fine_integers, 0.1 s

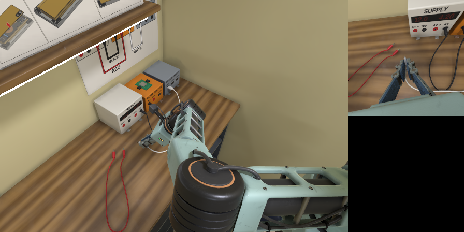R 617 -51 70, 59 8 -81, 13 -99 0, 7. Camera 306 336 761, 30 -60 -74, -89 -46 2
61711,-5052,7022,-29410,-1911,-9634,695

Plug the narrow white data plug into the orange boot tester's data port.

61887,-7202,7222,-30724,-2418,-9897,0
